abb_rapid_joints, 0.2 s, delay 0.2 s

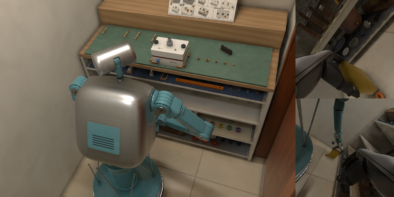R joints 34 48 -73 124 14 -37 7, 328 -69 414, 3 9 -100, 34 94 9, 26, tips 15 26 125, 21 67 125, 4 67 125. L joints 20 5 3 41 -9 6 4, 415 305 159, 4 14 -99, -100 5 -3, 96, tips 16 8 124, 21 -105 124, 4 -103 126. Torso joints 7. Base. Camera -687 -566 1984, 60 28 -74, 32 -94 -10
T_ROB_R: MoveAbsJ [34.5,47.6,-73.1,123.6,14.4,-37.2,6.9], vmax, fine, tool0;
T_ROB_R: g_MoveTo 25.8;
T_ROB_R: Set_thumb [15.4,26.1,124.7];
T_ROB_R: Set_index [21.1,66.7,125.0];
T_ROB_R: Set_middle [4.0,67.2,125.3];
T_ROB_L: MoveAbsJ [20.2,5.3,2.6,41.3,-8.7,5.6,3.7], vmax, fine, tool0;
T_ROB_L: g_MoveTo 96.0;
T_ROB_L: Set_thumb [16.3,7.5,124.3];
T_ROB_L: Set_index [20.8,-104.6,123.7];
T_ROB_L: Set_middle [3.7,-103.3,126.4];
Set_torso [6.8];
Set_base [0.0,0.0,0.0];

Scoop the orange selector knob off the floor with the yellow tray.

T_ROB_R: Set_thumb [15.7,25.7,124.3];
T_ROB_R: Set_index [21.1,66.8,125.0];
T_ROB_R: Set_middle [4.0,67.3,125.3];
T_ROB_L: MoveAbsJ [18.2,5.5,2.3,44.6,-8.4,4.3,4.1], vmax, fine, tool0;
T_ROB_L: g_MoveTo 81.6;
T_ROB_L: Set_thumb [15.3,-16.5,127.3];
T_ROB_L: Set_index [20.7,-92.7,125.7];
T_ROB_L: Set_middle [4.3,-88.3,127.3];
Set_base [-0.2,-0.1,0.0];
